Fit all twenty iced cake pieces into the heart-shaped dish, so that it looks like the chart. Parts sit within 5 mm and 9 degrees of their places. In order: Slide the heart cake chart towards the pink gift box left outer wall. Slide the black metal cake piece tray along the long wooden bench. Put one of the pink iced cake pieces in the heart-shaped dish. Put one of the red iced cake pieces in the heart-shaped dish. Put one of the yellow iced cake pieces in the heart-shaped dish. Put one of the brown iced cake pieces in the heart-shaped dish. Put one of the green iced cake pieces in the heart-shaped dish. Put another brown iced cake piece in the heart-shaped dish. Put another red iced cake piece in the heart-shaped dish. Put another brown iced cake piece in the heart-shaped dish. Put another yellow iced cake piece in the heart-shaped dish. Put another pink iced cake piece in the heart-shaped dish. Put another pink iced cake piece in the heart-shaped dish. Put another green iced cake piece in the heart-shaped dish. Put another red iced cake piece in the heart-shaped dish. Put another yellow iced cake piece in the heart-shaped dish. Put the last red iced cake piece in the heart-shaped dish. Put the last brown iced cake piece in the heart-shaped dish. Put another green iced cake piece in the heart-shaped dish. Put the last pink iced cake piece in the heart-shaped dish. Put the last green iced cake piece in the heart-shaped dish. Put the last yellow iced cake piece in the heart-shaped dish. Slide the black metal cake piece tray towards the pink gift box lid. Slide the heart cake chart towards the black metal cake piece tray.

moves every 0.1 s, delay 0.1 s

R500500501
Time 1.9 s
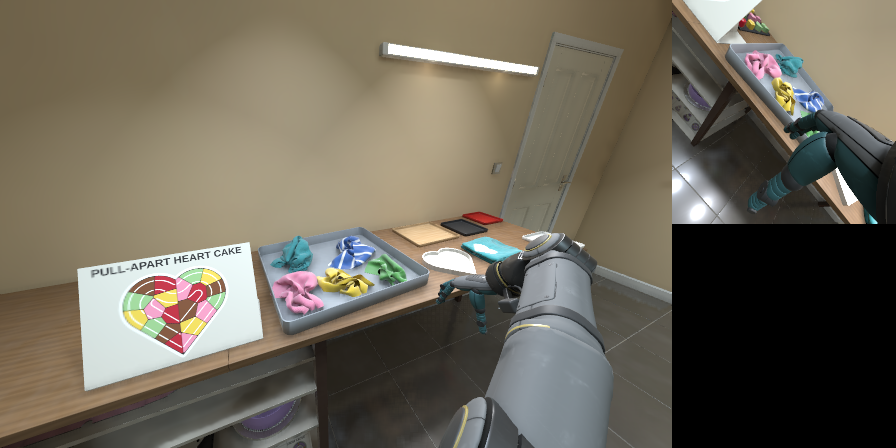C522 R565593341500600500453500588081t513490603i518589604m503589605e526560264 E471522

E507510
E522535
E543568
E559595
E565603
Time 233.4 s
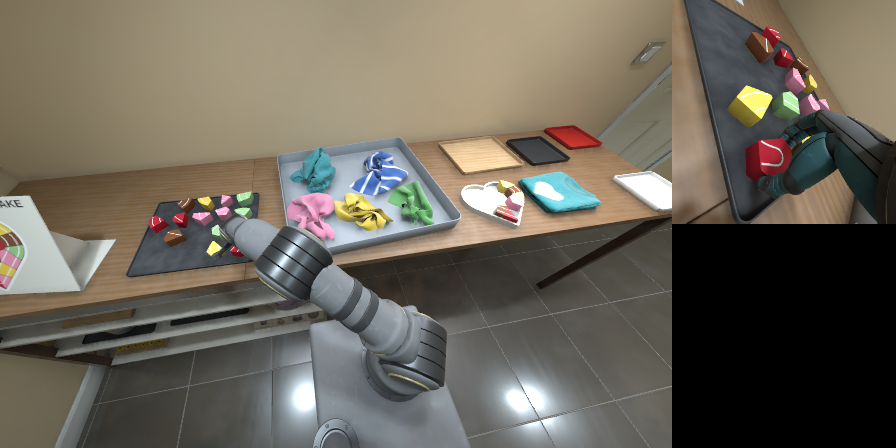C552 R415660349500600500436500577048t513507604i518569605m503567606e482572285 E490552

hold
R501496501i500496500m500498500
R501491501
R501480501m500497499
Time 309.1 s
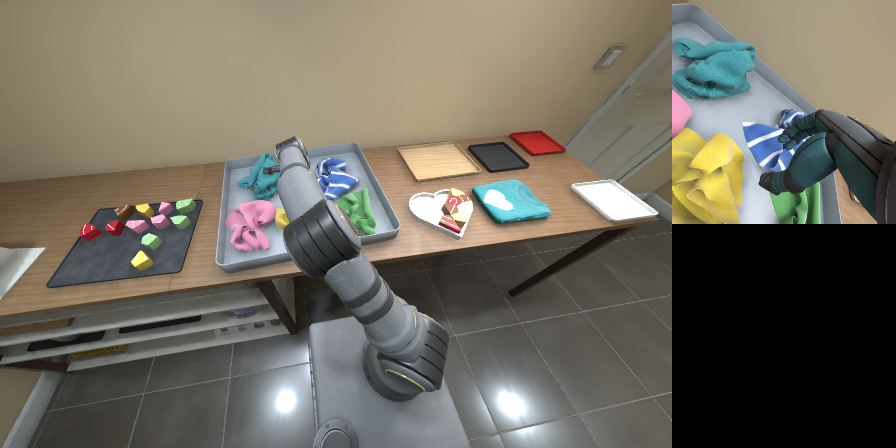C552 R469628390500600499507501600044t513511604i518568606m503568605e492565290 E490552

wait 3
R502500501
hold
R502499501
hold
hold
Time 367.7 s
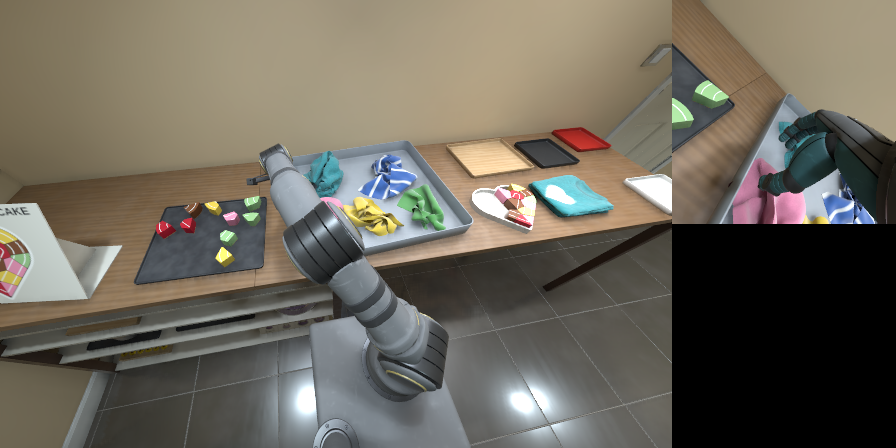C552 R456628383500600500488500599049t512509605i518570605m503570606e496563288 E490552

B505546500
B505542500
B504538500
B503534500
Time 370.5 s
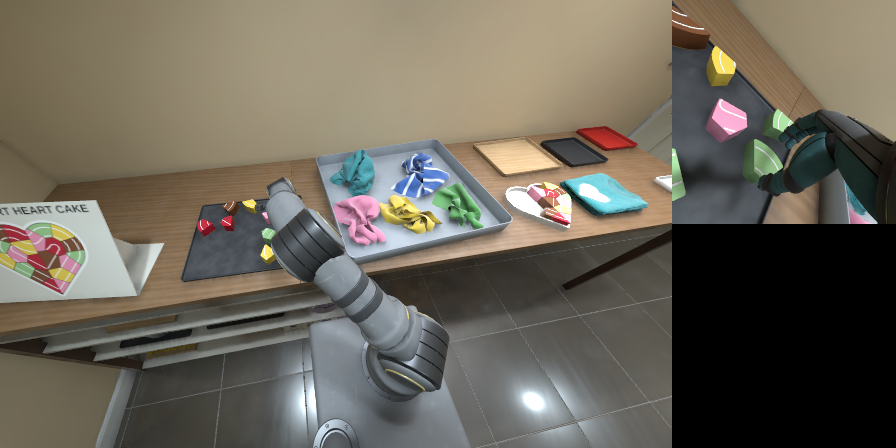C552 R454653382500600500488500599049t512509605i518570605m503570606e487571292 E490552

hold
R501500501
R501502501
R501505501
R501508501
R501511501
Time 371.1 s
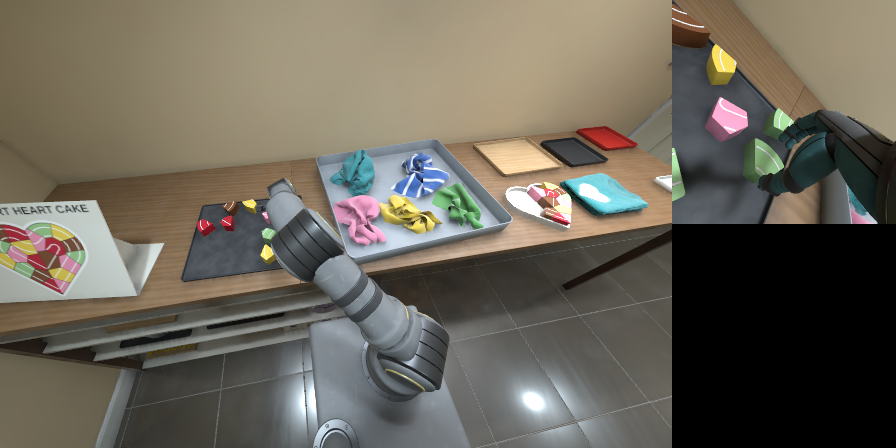C552 R454654383500600500488500599049t512509605i518570605m503570606e487572292 E490552

R502513500501501500500
R502514500
R501513500
R501510500
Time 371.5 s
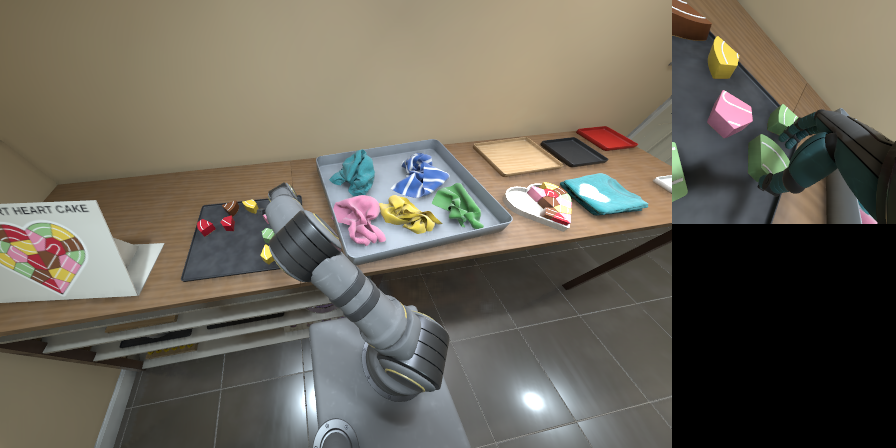C552 R455658383500600500489500599049t512509605i518570605m503570606e486574293 E490552

R501507500
hold
hold
hold
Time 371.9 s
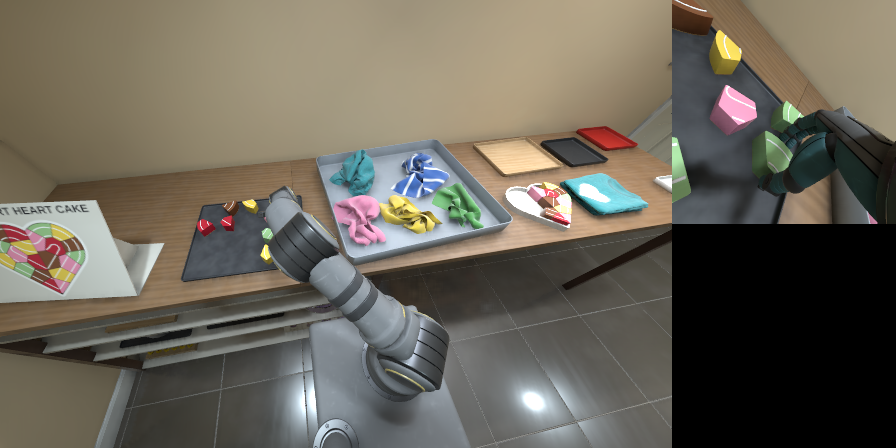C552 R455661383500600501489499599049t512509605i518570605m503570606e485575293 E490552

hold
Rt500504500i500495500m500495500
hold
Rt500504500i500495500m500495500
Rt500504500i500495500m500494500
Rt500504500i500495500m500494500
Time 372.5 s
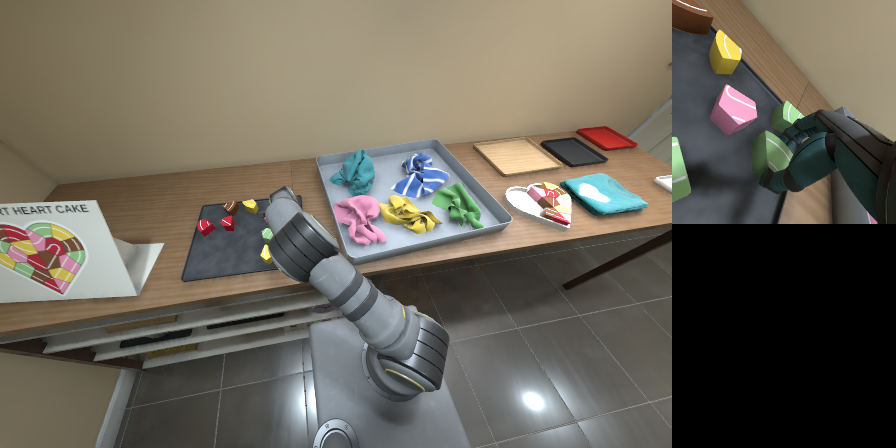C552 R455661383500600501489499599041t512512605i518566605m504565606e485575293 E490552

Rt500499500i500495500m500494500
Rt501503499i500498499m500499499
Rt501507499i500498499
hold
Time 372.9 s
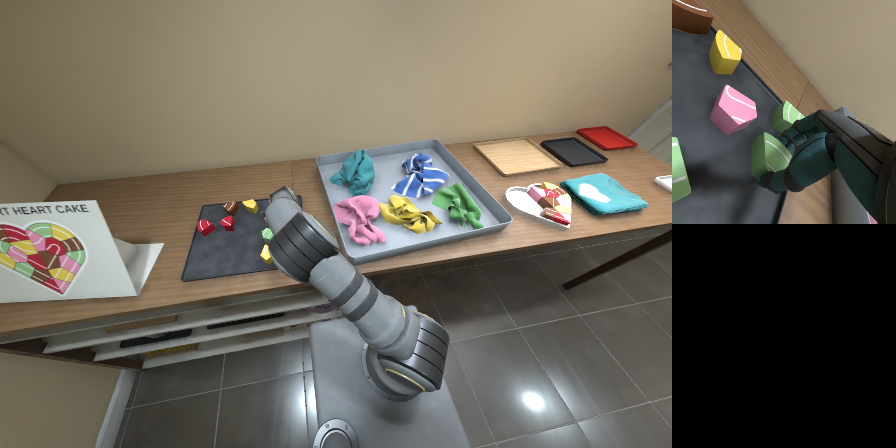C552 R455661383500600501489499599037t512511605i518562605m504561606e485575293 E490552

Ri500497500m500498500
Ri500496500
Rt500506499
hold
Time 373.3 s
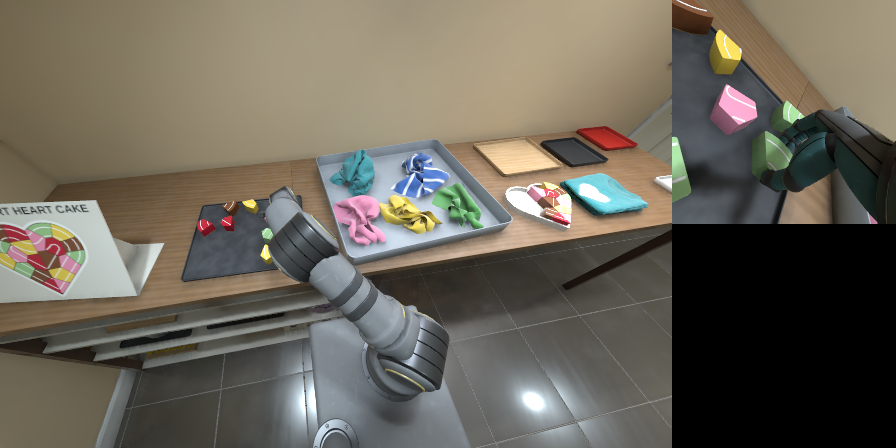C552 R455661383500600501489499599037t513514604i518563605m503562606e485575293 E490552

R501497500
R501493500
R501485501
R501476501
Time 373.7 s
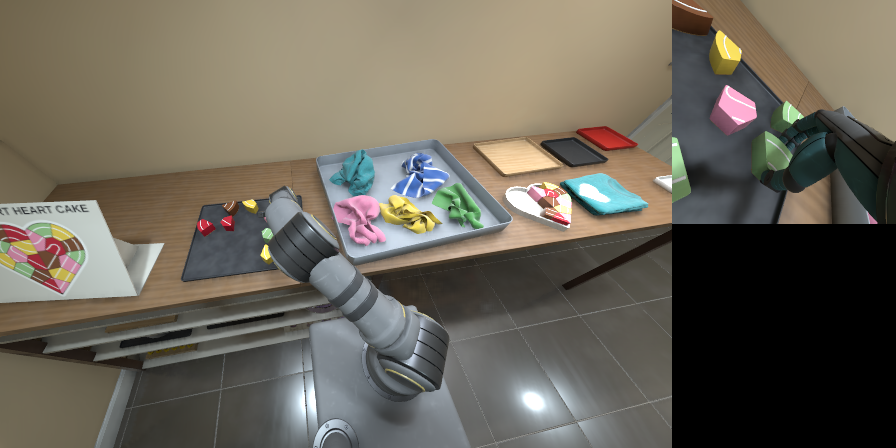C552 R455660383500600501489499599036t513514604i518563606m503562606e485575293 E490552

R501465501
R501456500
R501450500
R501447499
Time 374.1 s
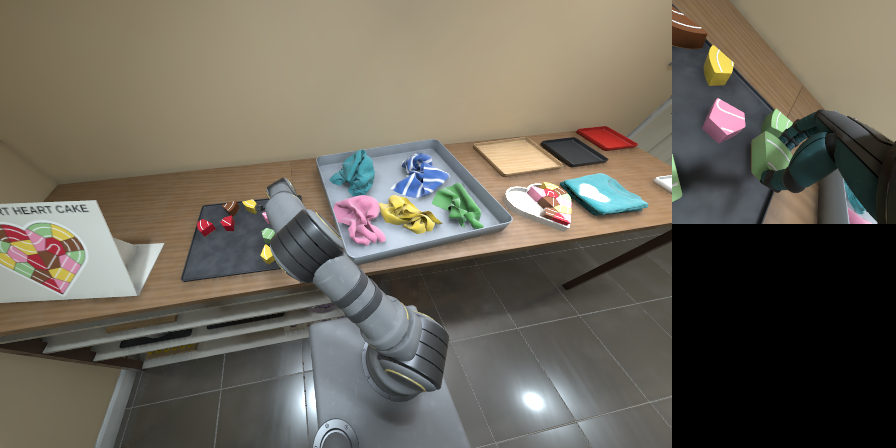C552 R455651383500600501489499599036t513514604i518563606m503562606e487571291 E490552

R501448500
R501452500
R501461501
R501471501
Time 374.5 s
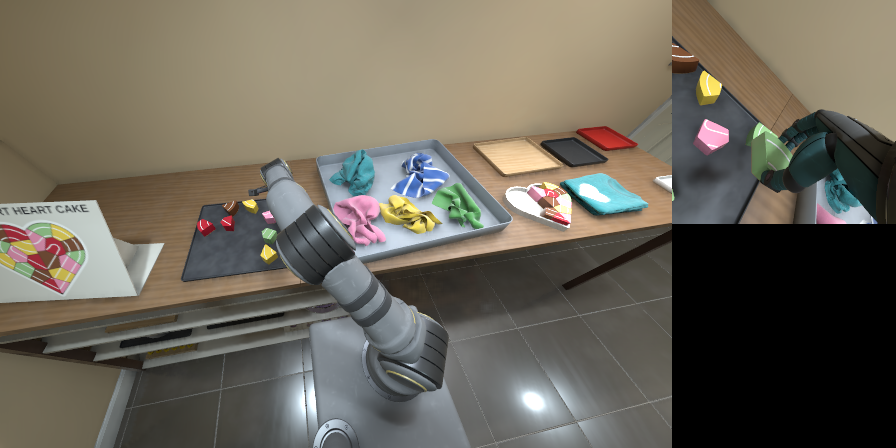C552 R455636383500600501489499599036t513514604i518563606m503562606e491565288 E490552

R502481501
hold
hold
hold
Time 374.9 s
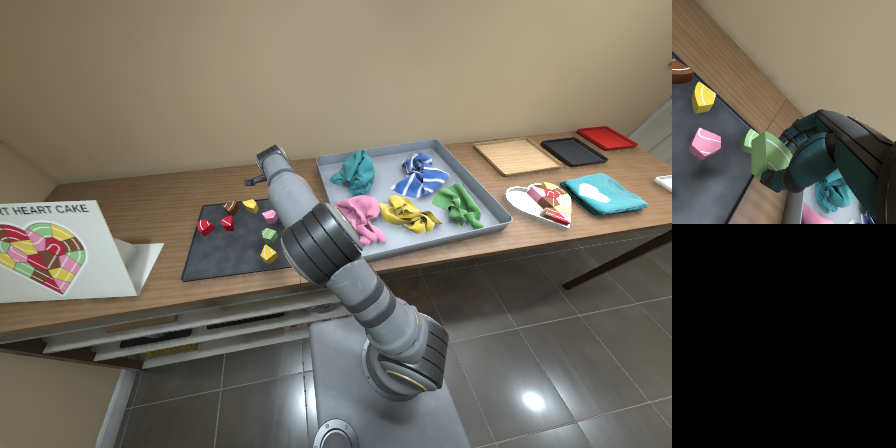C552 R455628383500600501489499599036t513514604i518563606m503562606e492564287 E490552

hold
hold
B500497500
B500491500
B500483500
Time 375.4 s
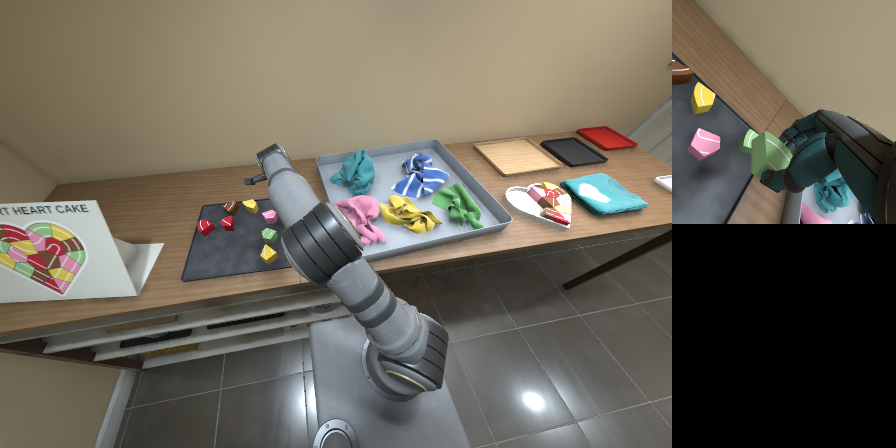C552 R455628383500600501489499599036t513514604i518563606m503562606e493564288 E490552

B499475500
Rt499506500m500497499 B499468500
B499462500
B499456500
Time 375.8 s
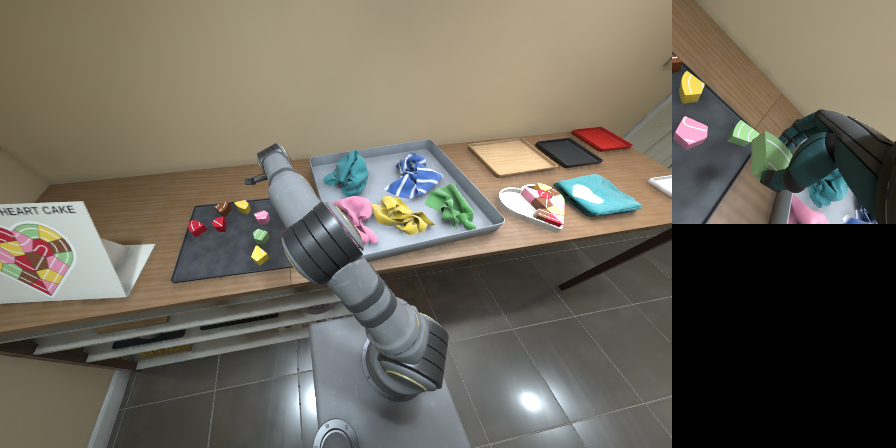C552 R455628383500600501489499599036t513514604i518563606m503562606e493563288 E490552

B498450499
B498445499
B498440500
B498435500
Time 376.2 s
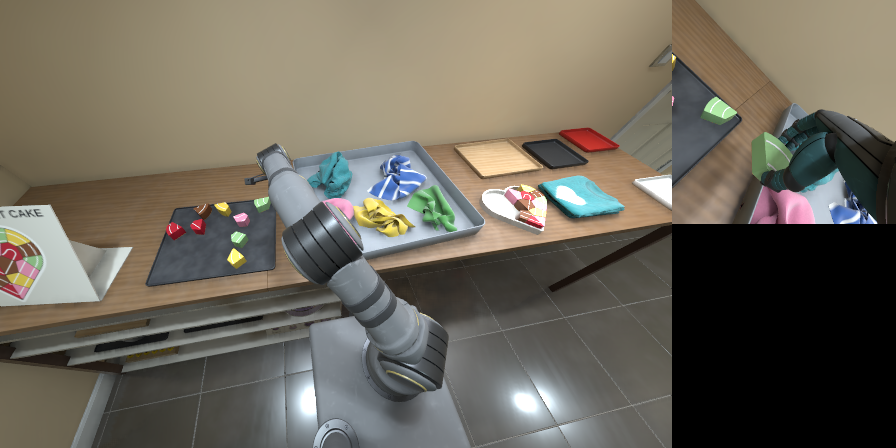C552 R455628383500600501489499599036t512513605i518562606m503562606e493563288 E490552

B498431500
B498428499
B498425499
B498424500
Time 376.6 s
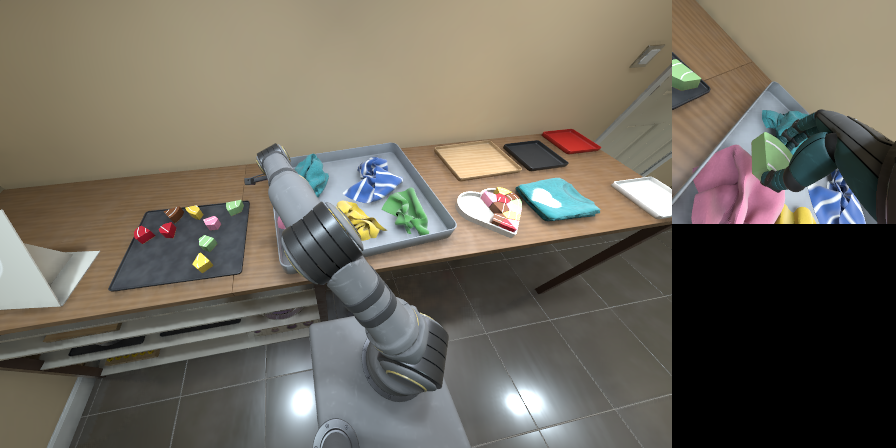C552 R455628383500600501489499599036t512513605i518562606m503562606e493563287 E490552

B498423500
B498422500
B498422499
B498423499
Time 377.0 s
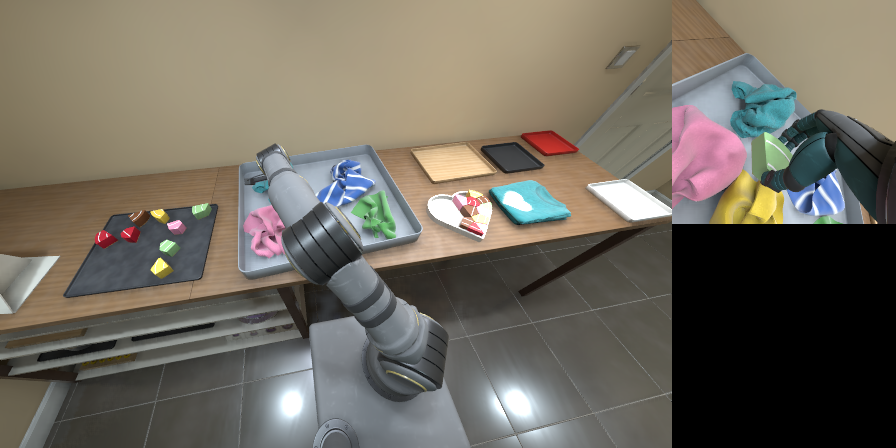C552 R455628383500600501489499599036t512513605i518562606m503562606e493564287 E490552

B498425499
Rt501506499 B498428500
B498431500
B498434500
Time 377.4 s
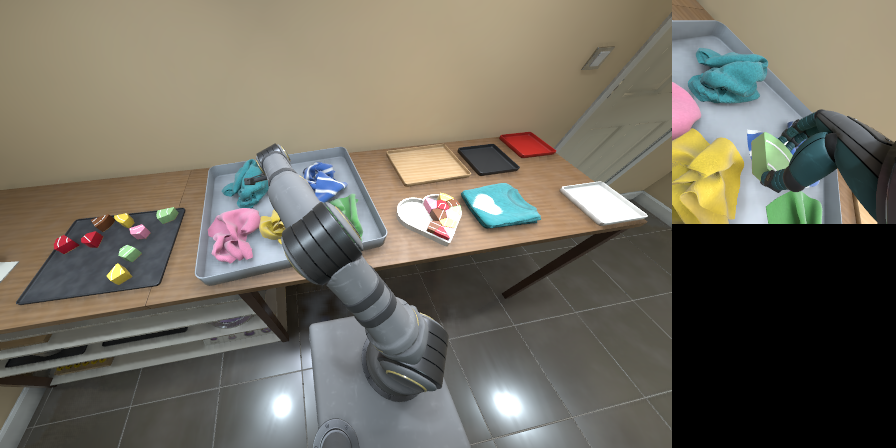C552 R455628383500600501489499599036t512513605i518562606m503562606e492564287 E490552

B498438500
B498444500
B498449500
B499455499
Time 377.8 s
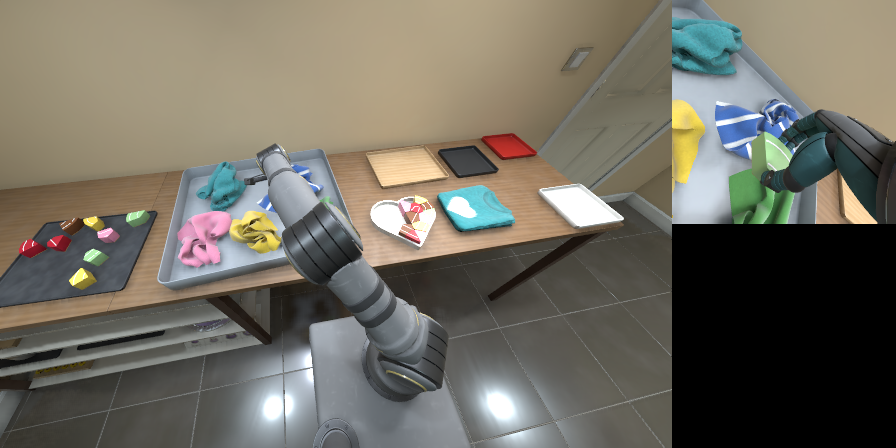C552 R455628383500600501489499599036t512513605i518562606m503562606e492564287 E490552

B499461499
B499468500
B499474500
B500481500
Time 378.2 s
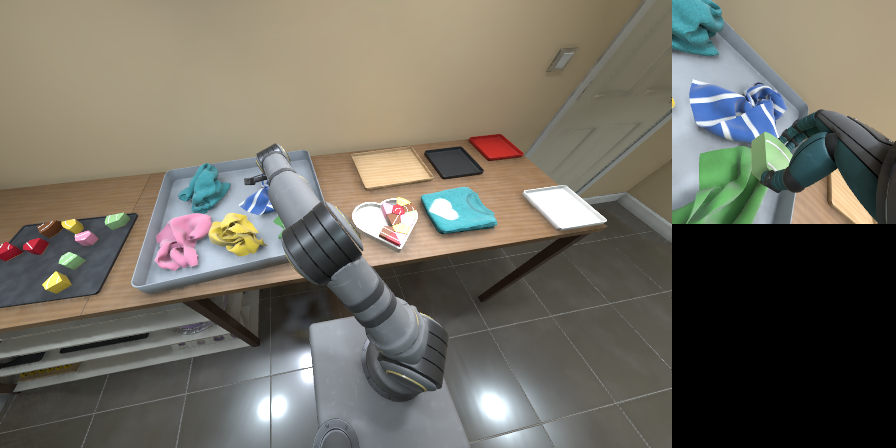C552 R455628383500600500489499599036t512513605i518562606m503562606e492564287 E490552

B500489500
hold
hold
hold
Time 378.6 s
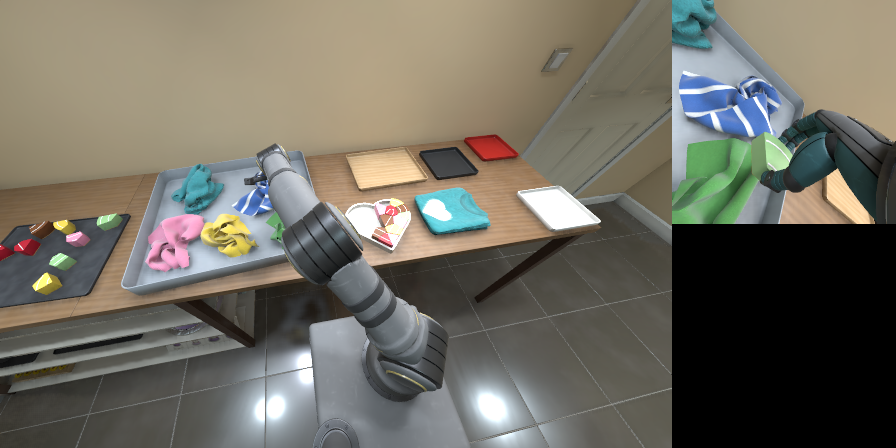C552 R455628383500600501489499599036t512513605i518562606m503562606e492564287 E490552

hold
R507500501
R513500503500499500500
R527501505500498500500
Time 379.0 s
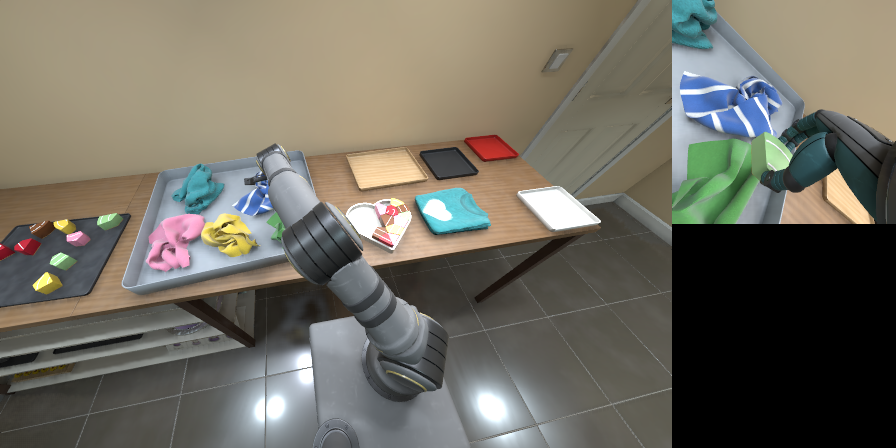C552 R455628383500600501489499599036t512513605i518562606m503562606e493563287 E490552

R540501508500497500500
R553501510500496500500
R562502512500495500500
R567502512500495500500
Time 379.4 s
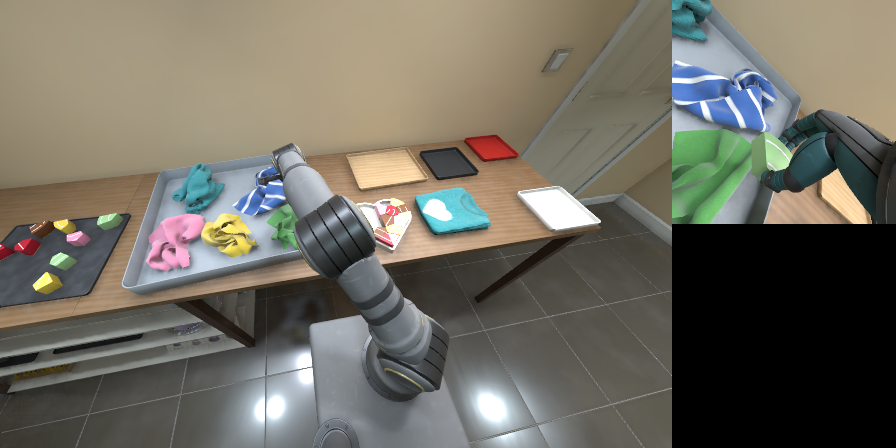C552 R465629385500600501487499599036t512513605i518562606m503562606e498560288 E490552

R570502513499495500500
R570502513499495500500
R570502513499495500500
R570503513500495500500
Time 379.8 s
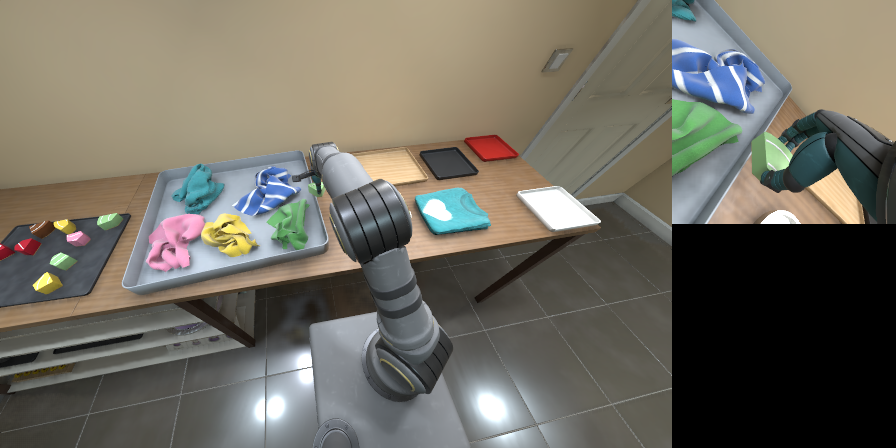C552 R485629388500600500481500598036t512513604i518562606m503562606e509556291 E490552

R570502513500495500500
R571503513500494500500
R571502514500494500500
R571502514500494500500
